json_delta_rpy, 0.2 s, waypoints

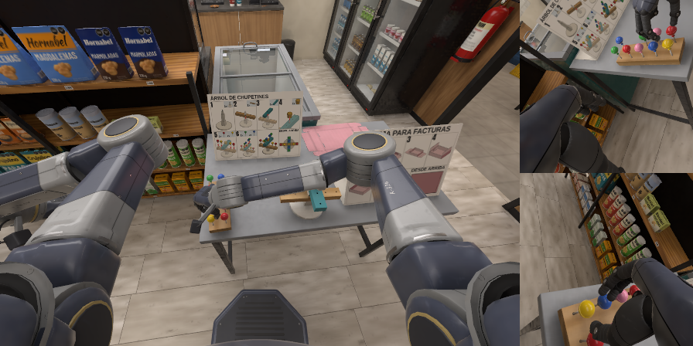R 392 166 941, 0 0 -100, 57 82 -1, 35, tips 15 22 124, 23 72 125, 6 72 125, -10 40 66, -22 39 59. L 335 439 1022, -1 0 -100, -84 55 0, 96, tips 15 12 123, 21 -106 124, 4 -106 125, -13 -107 122, -28 -104 102. Base. Head 0 52. Camera 109 3 1519, 61 0 -79, 0 -100 0

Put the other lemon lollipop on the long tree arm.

{"right": {"position": {"x": -2.9, "y": 8.1, "z": -6.6}, "rotation": {"roll": 0.3, "pitch": -0.1, "yaw": 0.0}, "grip": 0.36, "thumb": {"thumb_x": 0.1, "thumb_y": -0.2, "thumb_z": 0.0}, "index": {"index_x": 0.0, "index_y": 0.1, "index_z": 0.0}, "middle": {"middle_x": 0.0, "middle_y": -0.8, "middle_z": 0.0}, "ring": {"ring_x": 0.0, "ring_y": 0.0, "ring_z": -0.5}, "little": {"little_x": 0.2, "little_y": 0.0, "little_z": 0.1}}, "left": {"position": {"x": 0.0, "y": -0.7, "z": 0.1}, "thumb": {"thumb_x": -0.1, "thumb_y": 0.0, "thumb_z": 0.0}}}
